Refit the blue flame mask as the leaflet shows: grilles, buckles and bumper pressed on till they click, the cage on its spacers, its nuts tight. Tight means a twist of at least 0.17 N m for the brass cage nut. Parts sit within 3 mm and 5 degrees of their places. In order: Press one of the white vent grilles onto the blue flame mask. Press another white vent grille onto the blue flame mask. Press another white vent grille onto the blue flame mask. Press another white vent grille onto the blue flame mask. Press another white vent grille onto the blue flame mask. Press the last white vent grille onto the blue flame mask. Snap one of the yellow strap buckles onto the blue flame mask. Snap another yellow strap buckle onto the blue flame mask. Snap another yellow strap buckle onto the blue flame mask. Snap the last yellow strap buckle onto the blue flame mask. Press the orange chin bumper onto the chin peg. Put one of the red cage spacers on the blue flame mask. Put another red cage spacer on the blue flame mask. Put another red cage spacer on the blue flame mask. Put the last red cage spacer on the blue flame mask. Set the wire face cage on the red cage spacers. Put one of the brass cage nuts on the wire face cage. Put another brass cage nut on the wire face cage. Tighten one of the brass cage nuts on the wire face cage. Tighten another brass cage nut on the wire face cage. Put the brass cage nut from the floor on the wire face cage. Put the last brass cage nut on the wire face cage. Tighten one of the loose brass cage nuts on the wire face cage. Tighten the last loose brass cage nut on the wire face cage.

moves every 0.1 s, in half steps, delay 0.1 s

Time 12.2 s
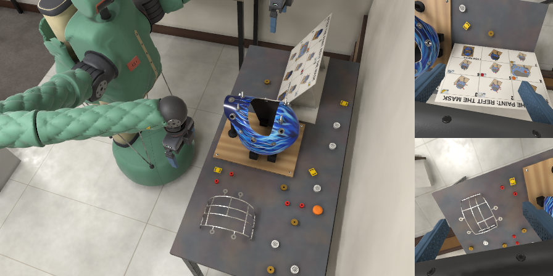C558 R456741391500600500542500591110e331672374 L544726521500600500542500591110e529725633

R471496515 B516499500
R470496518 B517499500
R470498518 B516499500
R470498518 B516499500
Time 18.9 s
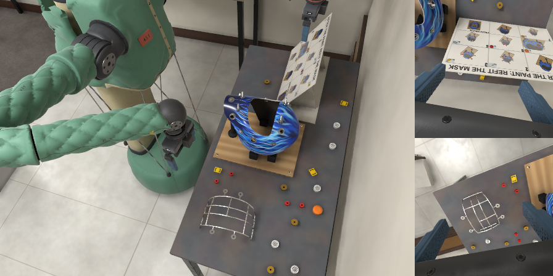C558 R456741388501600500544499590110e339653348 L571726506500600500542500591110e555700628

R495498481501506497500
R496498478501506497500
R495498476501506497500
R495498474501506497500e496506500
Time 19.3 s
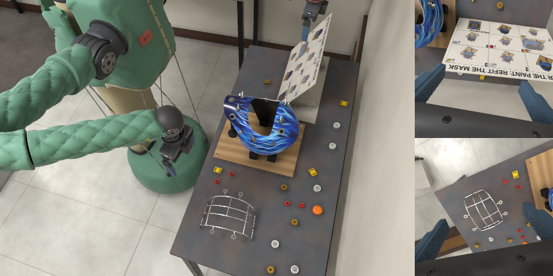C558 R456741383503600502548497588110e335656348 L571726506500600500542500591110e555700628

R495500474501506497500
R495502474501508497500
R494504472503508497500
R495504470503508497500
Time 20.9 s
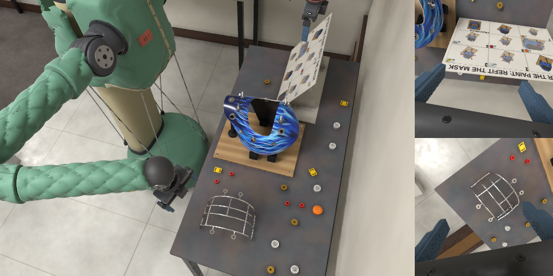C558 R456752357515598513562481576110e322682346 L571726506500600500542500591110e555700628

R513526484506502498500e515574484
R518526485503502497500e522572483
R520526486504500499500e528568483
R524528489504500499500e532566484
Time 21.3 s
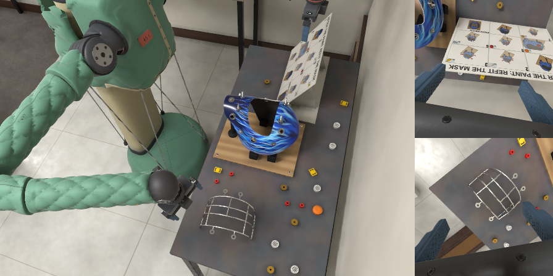C558 R459759352517597517563476574110e323693344 L571726506500600500542500591110e555700628

R524528491504500499500
R527528492504498499500
R529526493504498499500
R531524497502498499500
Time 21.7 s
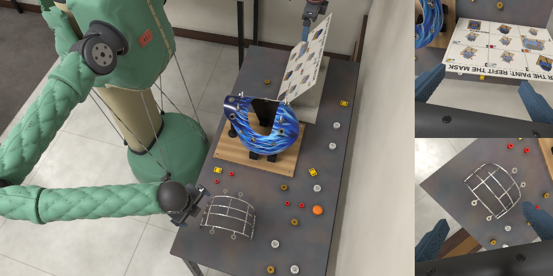C558 R465765349517596521563473573110e329704341 L571726506500600500542500591110e555700628

R533524498502496499500e550548485
R536524499502496499500e554526484
R545522500502496499500e562526483
R550526502501494502500e572532481
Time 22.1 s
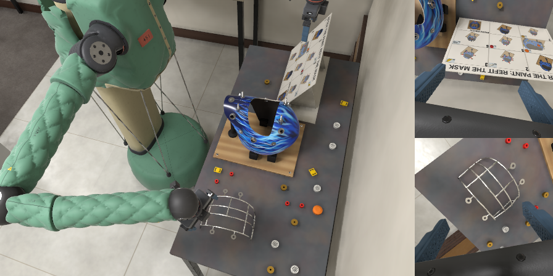C558 R471771348517596523561472574110e335711339 L571726506500600500542500591110e555700628

R554524501501492502500e575534483
R550520502498494501500e567526485
R544514503498494501500e562516487
R540510504496494501500e558514489
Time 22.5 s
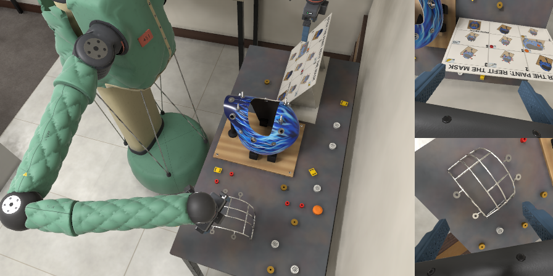C558 R481776348515596524558471576110e347716336 L571726506500600500542500591110e555700628

R538508505496494501500e560512490
R538506505497494503500e565508491
R541504502497494503500e563504491
R539502500494494502500e559500493
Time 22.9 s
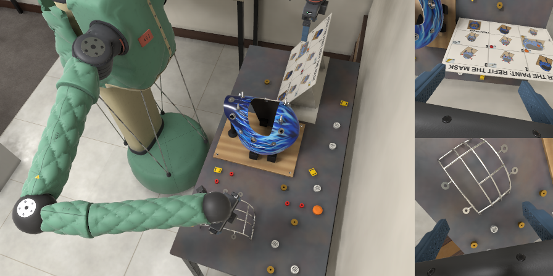C558 R490779349513596523555474579110e357717334 L571726506500600500542500591110e555700628

R537500501494494502500e562498494
R537498501494494502500e560494495
R534494500493494503500e558490495
R532492499493494503500e554492497
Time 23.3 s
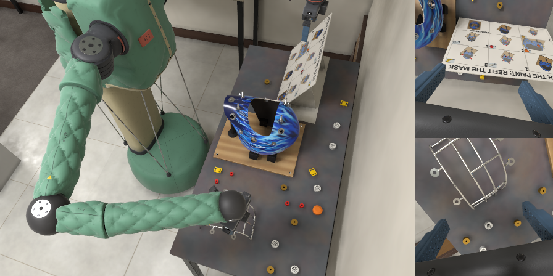C558 R499780348509598520552478583110e368715333 L571726506500600500542500591110e555700628

R532492499493494503500e552490497
R528492496493494503500e551484498
R528490496493496503500e553486499
R526488495493496503500e551484500
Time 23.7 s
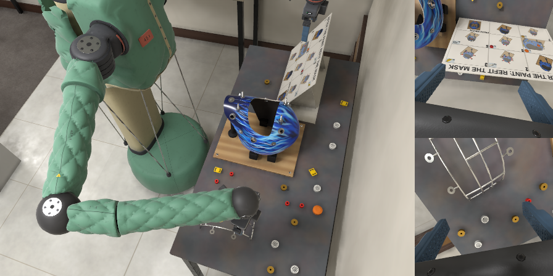C558 R506779347506599515548484586110e376712332 L571726506500600500542500591110e555700628

R525488497493496503500e549484501
R522486496493496503500e543480501
R519486495492496501500e541484502
R517486494492498501500e541484502
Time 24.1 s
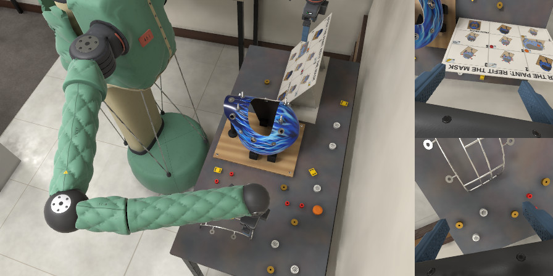C558 R512777346503599510546489588110e384707332 L571726506500600500542500591110e555700628

R517486494493498503500e542486503
R515484494494498502500e539486502
R513486495494498502500e536484504 Le503502492
R511490494494498502500e536490504
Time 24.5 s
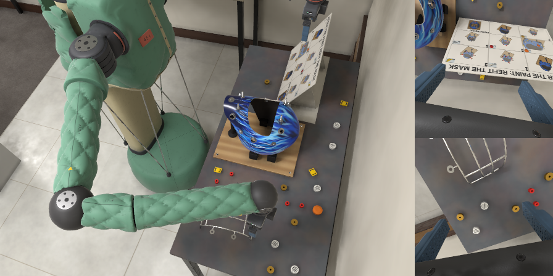C558 R516775344502600505544494590110e389703333 L571725506500600500542500591110e555699628

R511486496496498500500e531488503 Le504504488
R507488497496498501500e531492503
R506488498496498501500e527494503 Le504506488
R504492500e525490503
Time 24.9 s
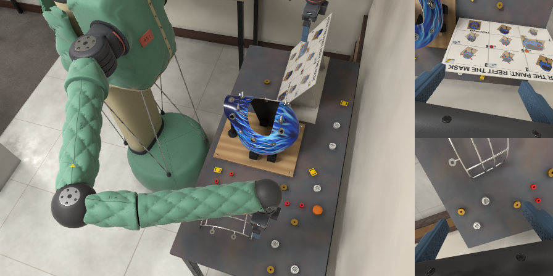C558 R518774342501600502543497590110e392700333 L571726506500600500542500591110e555699628

R502494499498500501500
R504490499
R500494500498500501500
hold
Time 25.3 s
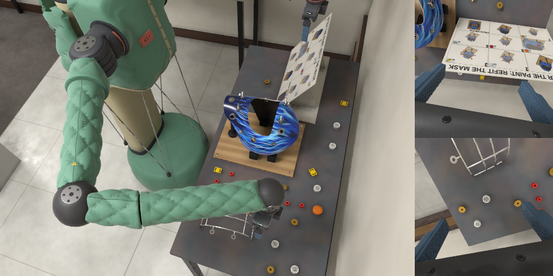C558 R519772342500600501542499591110e393698333 L571726506500600500542500591110e555700628

hold
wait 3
R498494505
R498492505
hold
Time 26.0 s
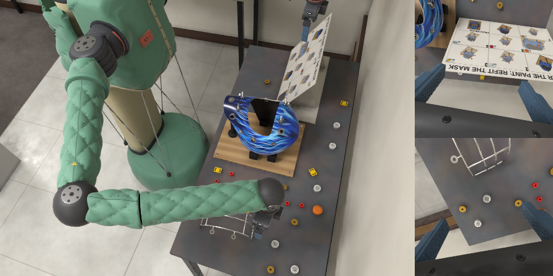C558 R519772341500600500542500591110e393698333 L571726506500600500542500591110e555700628

hold
hold
R504520500500500500460
R510548498500498500460
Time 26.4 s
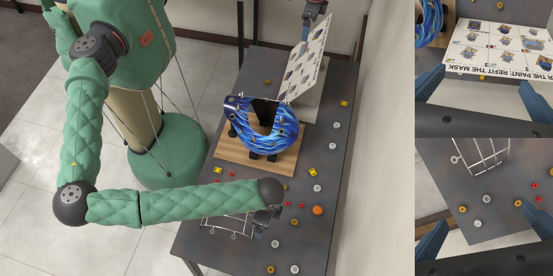C558 R519772342500600500542500591110e393698333 L571726506500600500542500591110e555700628

R515576494500494500460 L499498503
R521592492499492498469e550532507
R522600492499490498500
R522596492497488499500
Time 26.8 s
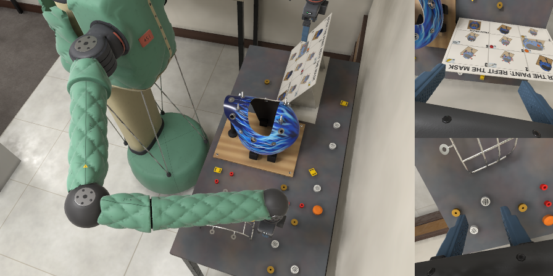C558 R523790340500600501538499592049e399703334 L571726506500600500542500591110e555700628

R521598492497488499500
R520594490499488498500e557544515
R518584491499490498500e555538516
R515568494499494498500
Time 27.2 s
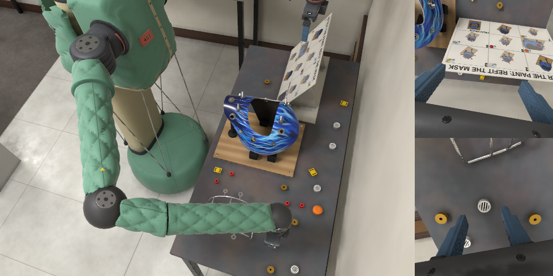C558 R528812337500600500530500595049e407712336 L571726506500600500542500591110e555699628

R510546498
R507526497
R503512501498498501500
hold
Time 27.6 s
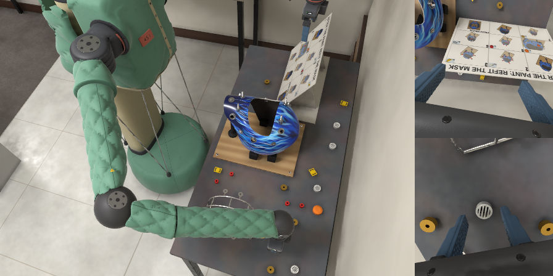C558 R530822336500600500528500596049e412717337 L571726506500600500542500591110e555699628

hold
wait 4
R498494501
hold
R498496501
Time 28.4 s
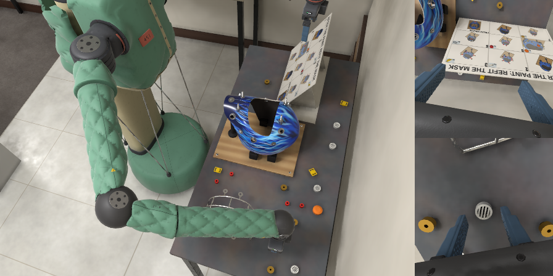C558 R530822336500600500527500596049e412717337 L571726506500600500542500591110e555699628

hold
hold
R501510502
R501524502
R501522502
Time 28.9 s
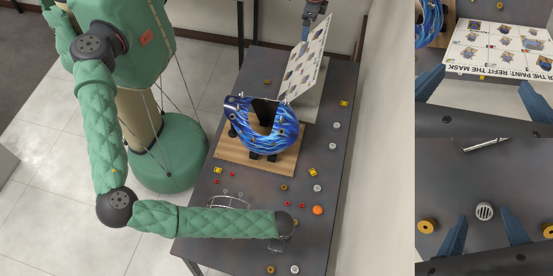C558 R530824336500600500527500596049e413718338 L571726506500600500542500591110e555699628

R499514503500500500460
R499504503500500500460
R499498503500500500460
R499496503499500498465
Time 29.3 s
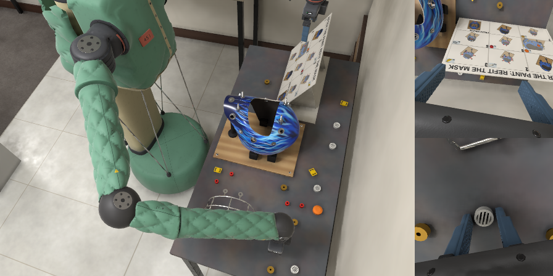C558 R531827336500600500527500596025e414720338 L571726506500600500542500591110e555699628

hold
R498496501
R499492503
R497470508e511492502
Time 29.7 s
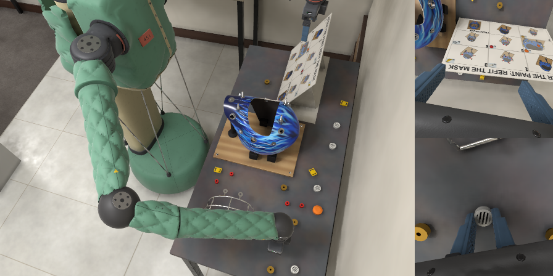C558 R530827336500600500527500596024e414720338 L571726506500600500542500591110e555699628

R491446516502502499500e501480497
R482428537507508497500e480480493
R473418559515516494500e466480489
R465420577521524492500
